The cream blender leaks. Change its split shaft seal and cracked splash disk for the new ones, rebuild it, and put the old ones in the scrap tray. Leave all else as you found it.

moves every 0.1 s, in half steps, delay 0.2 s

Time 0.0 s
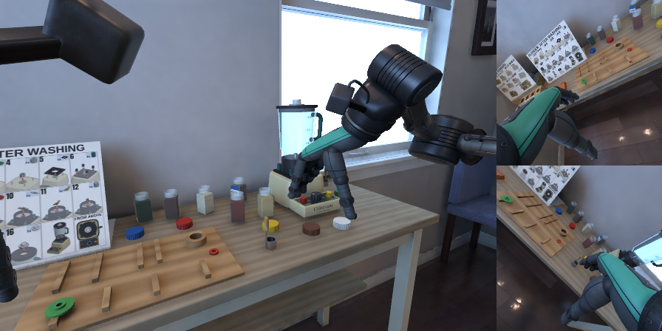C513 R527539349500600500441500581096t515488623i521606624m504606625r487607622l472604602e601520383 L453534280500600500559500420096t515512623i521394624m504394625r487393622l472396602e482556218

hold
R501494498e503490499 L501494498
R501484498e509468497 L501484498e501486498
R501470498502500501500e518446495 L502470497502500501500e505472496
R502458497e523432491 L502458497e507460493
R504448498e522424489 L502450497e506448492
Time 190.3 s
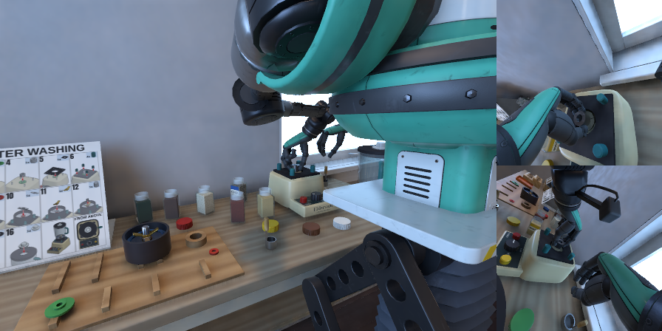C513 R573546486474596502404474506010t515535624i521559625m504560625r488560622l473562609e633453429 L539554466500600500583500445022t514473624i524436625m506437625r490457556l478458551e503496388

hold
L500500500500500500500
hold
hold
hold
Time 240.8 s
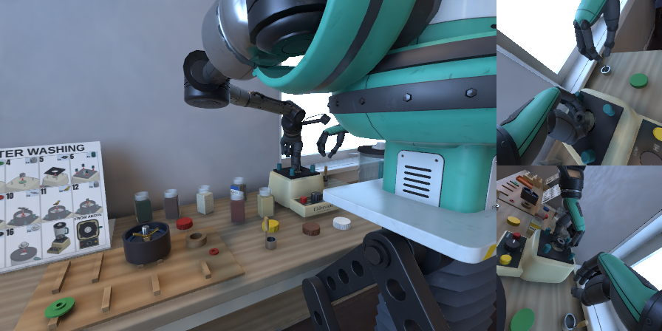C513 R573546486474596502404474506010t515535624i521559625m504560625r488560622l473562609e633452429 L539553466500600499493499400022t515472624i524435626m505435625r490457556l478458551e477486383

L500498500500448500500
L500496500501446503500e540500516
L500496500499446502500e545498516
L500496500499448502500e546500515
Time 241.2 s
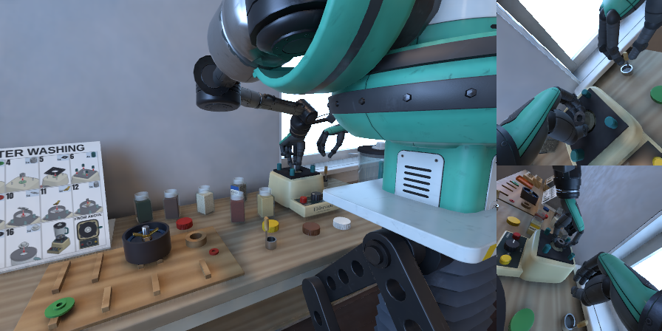C513 R573546486474596502404474506010t515535624i521559625m504560625r488560622l473562609e633452429 L539553466501600500530499405022t515472624i524435626m505435625r490457556l478458551e484488385

L500496500500448500500e546514510
L500496500502448501500e551524506
L500496500500448500500
L500496500499450502500
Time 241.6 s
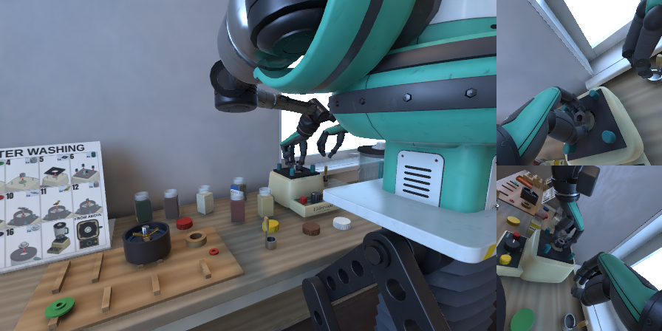C513 R573546486474596502404474506010t515535624i521559625m504560625r488560622l473562609e633452429 L539553466500600500562499422022t515472624i524436626m505435625r490457556l478458551e493490388

L500496500499460502500
L500496500501472503500
L498496499502484501500
hold
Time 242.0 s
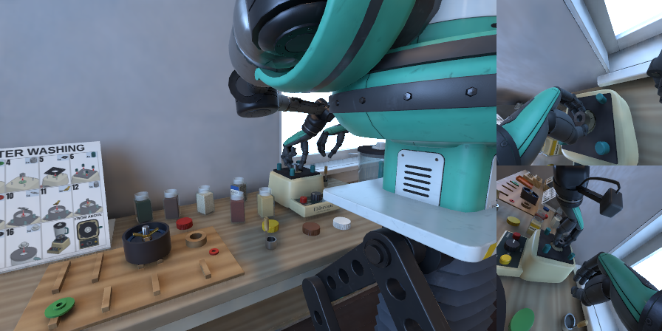C513 R573546486474596502404474506010t515535624i521559625m504560625r488560622l473562609e633452429 L539553466500600499582500443022t514472624i524436626m505435625r490457556l478458551e503492389

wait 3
L500498500
hold
hold
Lt504478493i498512496
Lt503482495i498510497m500508497
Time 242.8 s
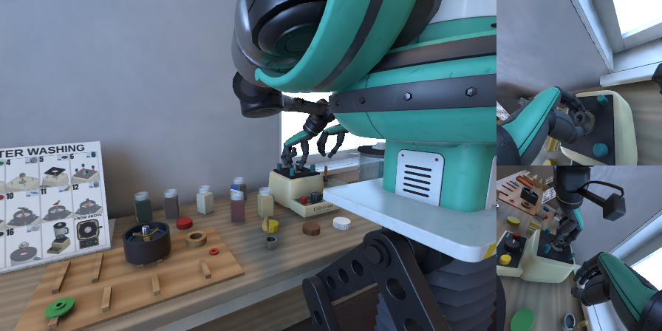C513 R573546486474596502404474506010t515535624i521559625m504560625r488560622l473562609e633452429 L539553466500600500584500445025t514474625i524434626m505434625r490457556l478458551e504492389

Lt501493498i499504499m500503499
Lt500501500i500499500m500499500
Lt500501500i500499500m500499500
Lt500501500i500498500m500498500
L499500497t500501500i500498500m500498500
Lt500504500i500494500m500495500r500500501l500500501
Lt500507500i500492500m500493500r500501504l500501504
Lt501505500m501495500r500503505l500501503
Li499497500m501497500r500502506l501502505
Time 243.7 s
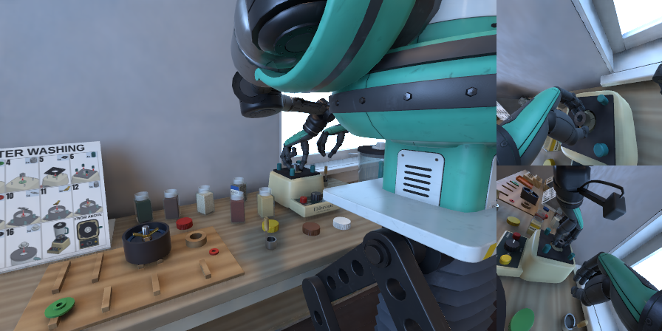C513 R573546486474596502404474506010t515535624i521559625m504560625r488560622l473562609e633452429 L539553466500600500584500445032t514477625i524430626m505430625r490457556l478458551e503492389

Lr500501503l500500503
Lr500500502l500500503
Lr500500502l500500502
L500498500500508500500
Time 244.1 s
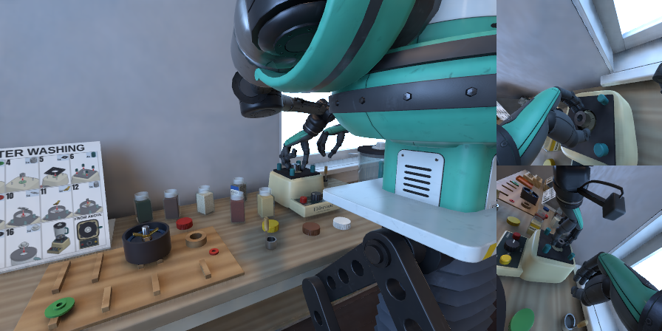C513 R573546486474596502404474506010t515535624i521559625m504560625r488560622l473562609e633452429 L539553466500600500584500445041t515481625i523425626m506426625r490460563l478460557e503492389

L502496501500516500500r500500502
L499496502500532500500r500500502l501501501
L499498502498548499500
L497500501498558499500
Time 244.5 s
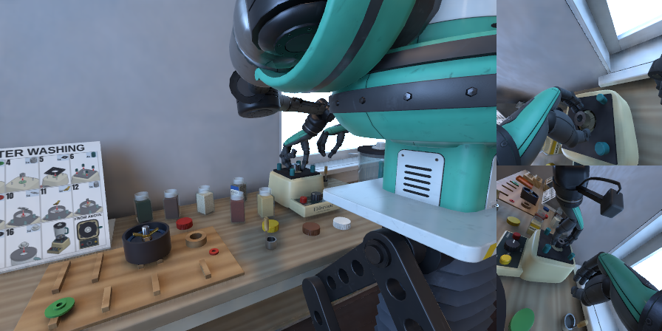C513 R573546486474596502404474506010t515535624i521559625m504560625r488560622l473562609e633452429 L539552466500600500574500433041t515481625i523425626m506426625r490460566l479461559e500492388

L498500499500560500500e436492487
L499502497501562498500e439490487
L501500498501562498500
L500500500499562497500
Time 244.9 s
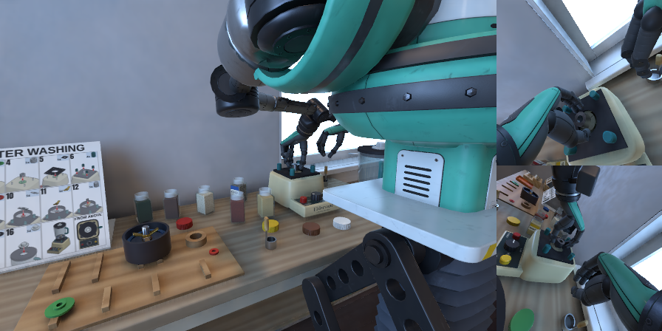C513 R573546486474596502404474506010t515535624i521559625m504560625r488560622l473562609e633452429 L539553466499600500544500410041t515481625i523425626m506426625r490460566l479461559e488491386

L498500499498562499500
L498500499500562500500
L498498499501562498500
L498500499499562497500e472490488
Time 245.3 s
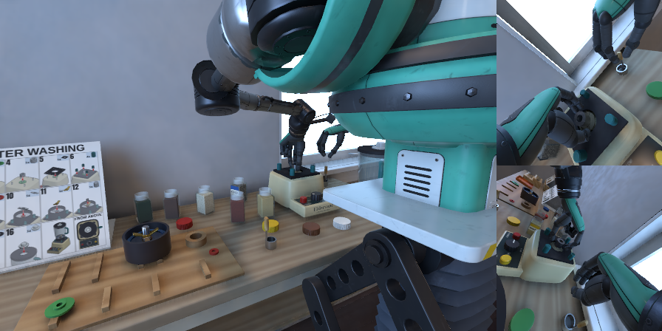C513 R573546486474596502404474506010t515535624i521559625m504560625r488560622l473562609e633452429 L539553466499600499496499400041t515481625i523425626m506426625r490460566l479461559e479490383

L500500500499562497500
L500500500500562500500
L500500500500562500500
L499498502499562497500
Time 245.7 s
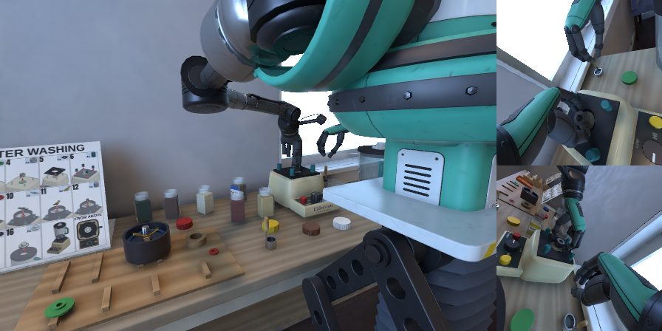C513 R573546486474596502404474506010t515535624i521559625m504560625r488560622l473562609e633452429 L539553466499600499459499409041t515481625i523425626m506426625r490460566l479461559e475489381

L499498502499562497500
L499500502500562500500
L500502500500564500500
L502500501500562500500
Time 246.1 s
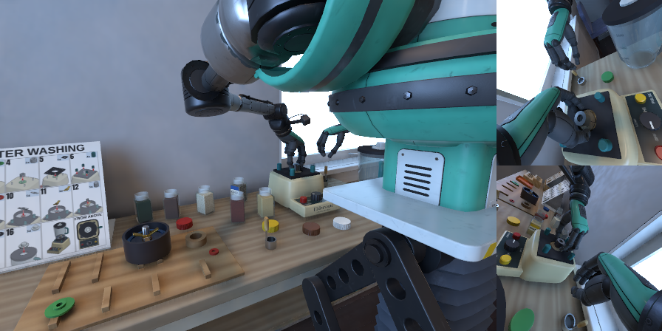C513 R573546486474596502404474506010t515535624i521559625m504560625r488560622l473562609e633452429 L538553466500600499425499434041t515481625i523425626m506426625r490460566l479461559e477491381

L501500498500558500500
L501500498500546500500
L499502497500530500500
L498500499500516500500
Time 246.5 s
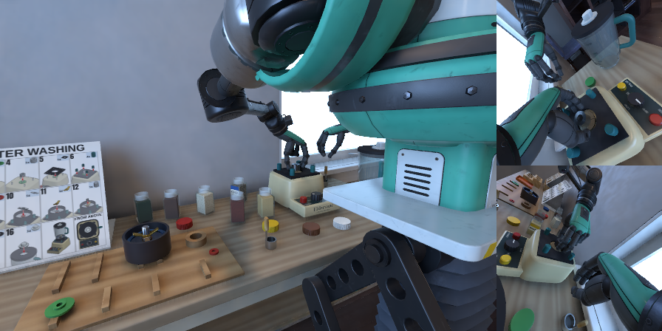C513 R573546486474596502404474506010t515535624i521559625m504560625r488560622l473562609e633452429 L538553466500600499404499470041t515481625i523425626m506426625r490460566l479461559e486493385

hold
hold
hold
Lt500497500i500503500m500502500
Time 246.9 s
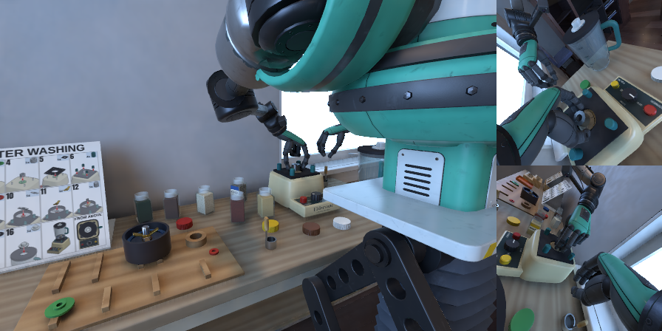C513 R573546486474596502404474506010t515535624i521559625m504560625r488560622l473562609e633452429 L538553466500600499403500475041t515481625i523425626m506426625r490460566l479461559e489493385

Lt500494500i500506500m500505500
Li500506500
Lt500495500i500506500m500505500
Lt500495500i500506500m500505500
Lt500495500i500506500m500505500
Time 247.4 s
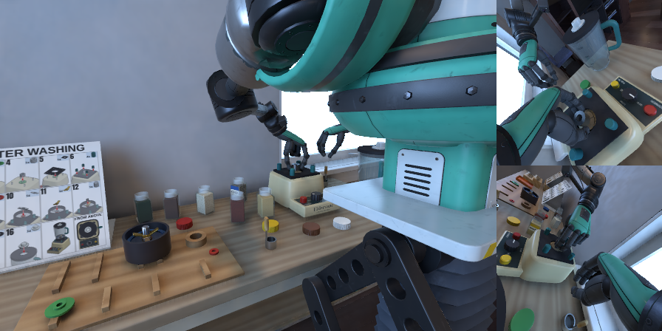C513 R573546486474596502404474506010t515535624i521559625m504560625r488560622l473562609e633452429 L538553466500600499403499475029t515475625i523432626m506431625r490460566l479461559e489493385

Lt500500499i500501499m500502500
L500500500500494500500t500492498i499505498m500503499r500500499
L500500500500486500500t501483495i499509497m500507497r500500497l500500498
L500498500500472500500t502476493i499513497m499510496
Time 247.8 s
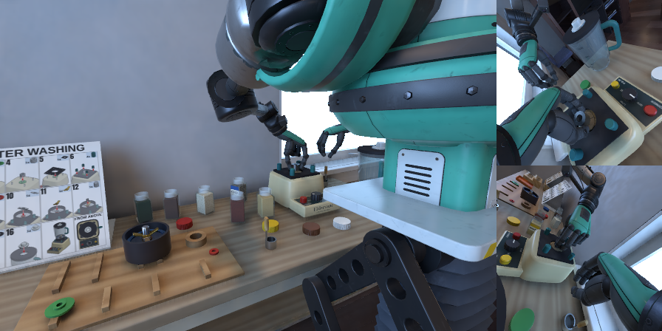C513 R573546486474596502404474506010t515535624i521559625m504560625r488560622l473562609e633452429 L538553466500600499404499474025t515474624i524434625m506434626r490460566l479461559e488493385

L500498500500460500500r500500497l501500497e453494484
L500498500500452500500r500500497e450488485
L500498500500448500500t504477492i497512496r500500497l501499498e457486485
L500496500500448500500r500500497l500500498e466484486
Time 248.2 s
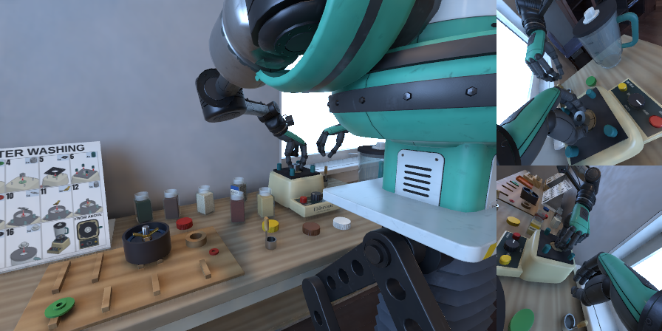C513 R573546486474596502404474506010t515535624i521559625m504560625r488560622l473562609e633453429 L538553466500600499413499450022t514472624i525435626m505435625r490460562l479461556e480492383

L500496500503448499500e474478492
L500498500502446501500t504478493i498513496r500499497l500500498
L500496500500446500500
L502498501500446500500
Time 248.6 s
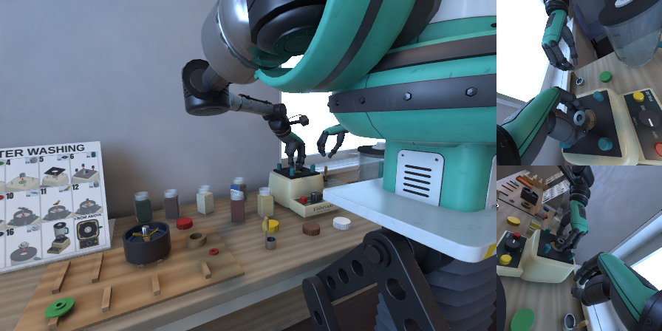C513 R573546486474596502404474506010t515535624i521559625m504560625r488560622l473562609e633452429 L539553466499600500437499423022t515472624i524435626m505435625r490460559l479461554e475488381

L502498501500448500500r499499499l500499499
L502496501500448500500
L502496501500446500500
L502496501500446500500r500499499l500499499
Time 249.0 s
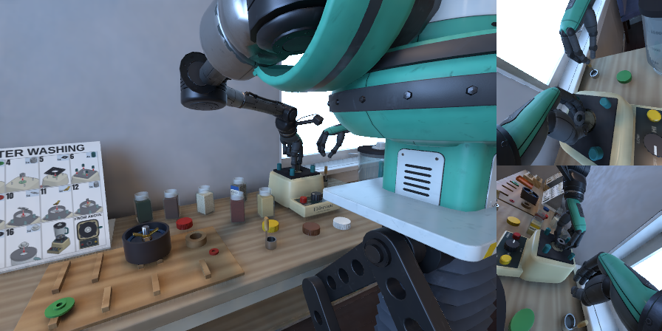C513 R573546486474596502404474506010t515535624i521559625m504560625r488560622l473562609e633452429 L539553466500600499473499404022t515472624i524435626m505435625r490459557l478459552e475487381

L502496501500446500500e523498513
L502496501500446500500
L502496501499446502500
L502494501499448502500
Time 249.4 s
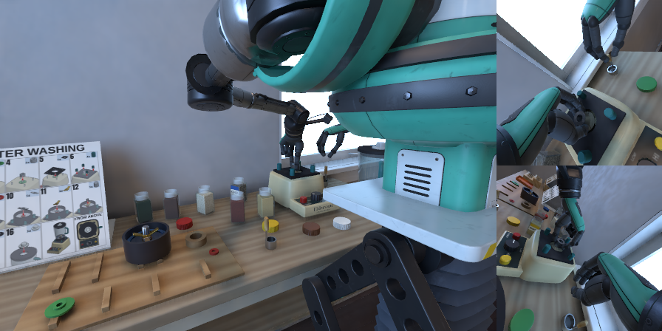C513 R573546486474596502404474506010t515535624i521559625m504560625r488560622l473562609e633452429 L539553466500600500506500400022t515472624i524435626m505436625r490458556l478459551e479487383

L502494501499448502500
L500494500500446500500
L500494500500446500500
L500494500499446502500
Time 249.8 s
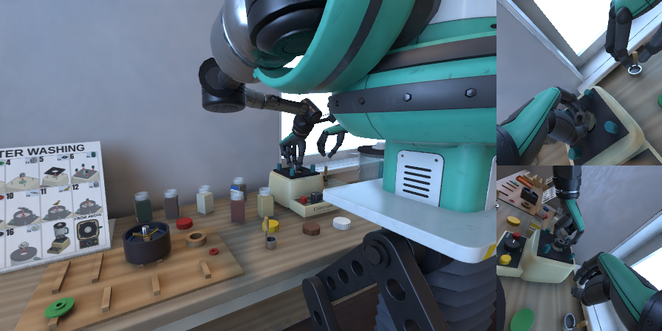C513 R573546486474596502404474506010t515535624i521559625m504560625r488560622l473562609e633452429 L539553466500600500541499409022t515472624i524435626m505436625r490458556l478459551e486489386

L500494500499448502500e556516510
L500496500499448502500
L500496500500452500500
L500496500500462500500
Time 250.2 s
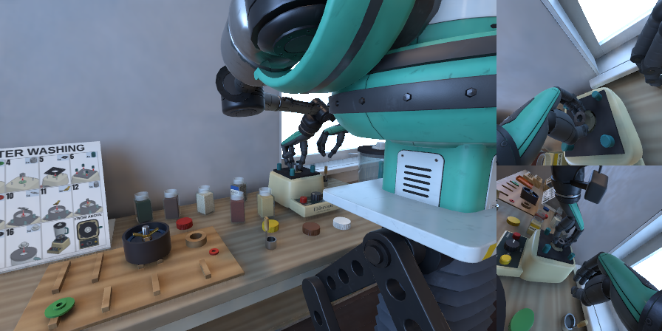C513 R573546486474596502404474506010t515535624i521559625m504560625r488560622l473562609e633452429 L539553466500600500571500429022t515472624i524435626m505436625r490458556l478459551e497492388

L500496500500474500500
L500496500499486502500
hold
hold
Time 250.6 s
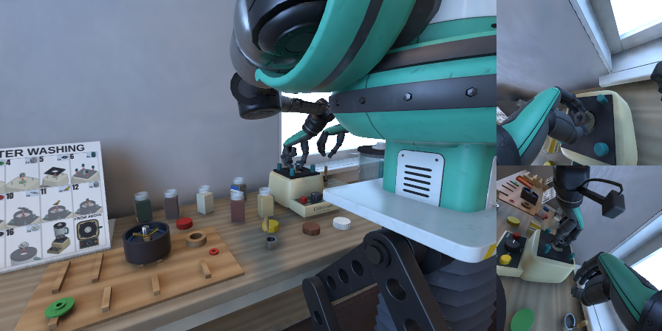C513 R573546486474596502404474506010t515535624i521559625m504560625r488560622l473562609e633452429 L539553466500600500583500445022t514472624i524435626m505435625r490458556l478459551e503493389

hold
hold
L500500500500500500500
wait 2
Lt505477493m501508497r500499499
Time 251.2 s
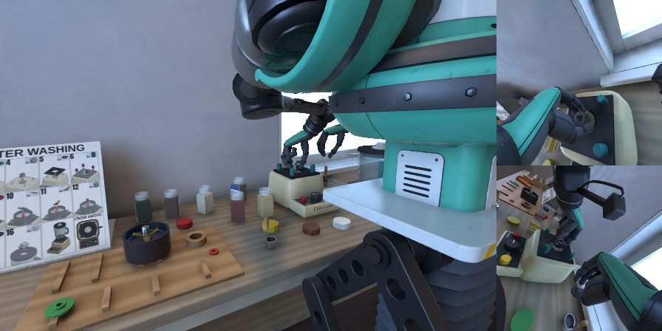C513 R573546486474596502404474506010t515535624i521559625m504560625r488560622l473562609e633452429 L539553466500600501584501445022t514472624i524435626m505435625r490458556l478459551e504493389

L500500500500500500500
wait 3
Lt504482495i498510497m500506498
Lt501494499i499503499m500502499
Lt500501500i500499500m500499500
Lt500501500i500499500m500499500
Lt500501500i500498500m500498500
Lt501501500i500498500m500498500
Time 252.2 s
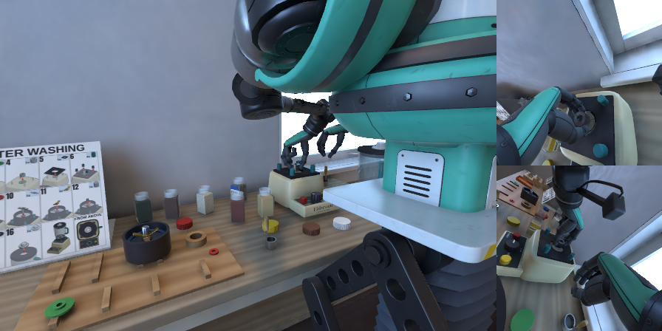C513 R573546486474596502404474506010t515535624i521559625m504560625r488560622l473562609e633452429 L539553466499600501584501445026t514475625i524434626m506434625r490457556l478459551e504493389

Lt501505500i500494500m500494500r500501501l500501501
Lt501507500i500492500m500492500r500501502l501502503
Lt500505500i500494500m500495500r500502506l501502505
Lt500502500r500501504l500500504
Ll500500502
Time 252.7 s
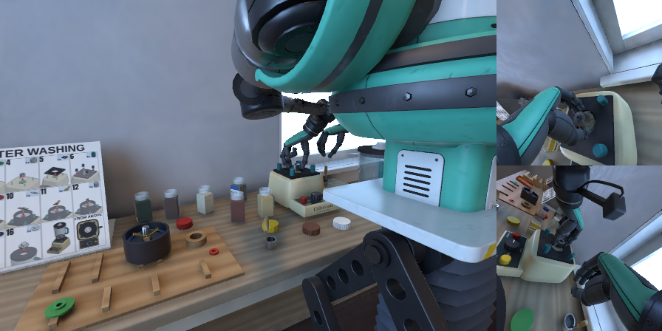C513 R573546486474596502404474506010t515535624i521559625m504560625r488560622l473562609e633452429 L539553466500600501584501445039t515480625i524427626m506426625r490458557l478460553e504493389

Lr500499504l500500502
Lt500499500
L498496499498508499500l500500502
L498494499498518499500r500500502l500500502
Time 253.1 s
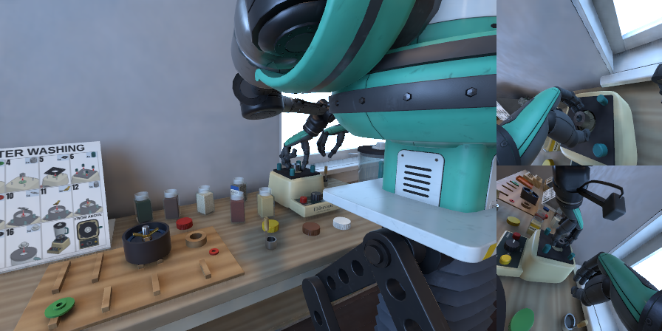C513 R573546486474596502404474506010t515535624i521559625m504560625r488560622l473562609e633452429 L539553466500600501584501445041t515481625i524425626m506426625r490459563l478461557e504493389

L498496499498534499500r500501501
L498498499500548500500r500501501l501500501
L498500499500558500500
L499500497500562500500
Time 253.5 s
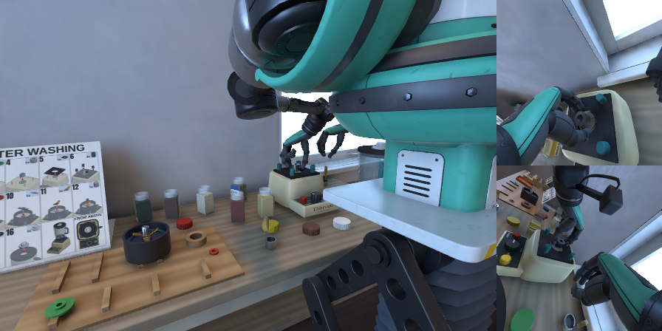C513 R573546486474596502404474506010t515535624i521559625m504560625r488560622l473562609e633452429 L539552466500600500573500432040t515481625i524425626m506426625r490459566l478461559e496493388

L501500498498562499500e441490486
L500500500498562499500e444488486
L500500500501562498500e450490485
L500500500501562498500
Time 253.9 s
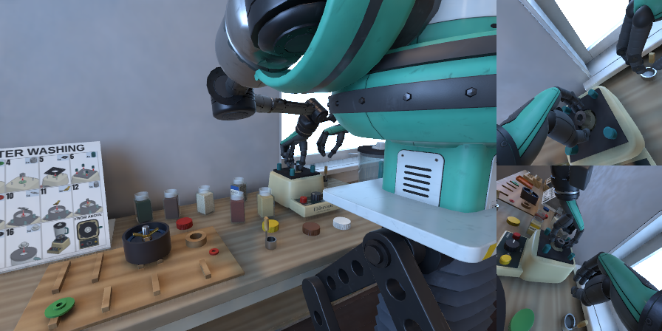C513 R573546486474596502404474506010t515535624i521559625m504560625r488560622l473562609e633452429 L539552466500600499538499408040t515481625i524425626m506426625r490460566l479461559e485491385

L500498500501562498500
L498500499498562499500
L498500499498562499500
L499500502499562497500
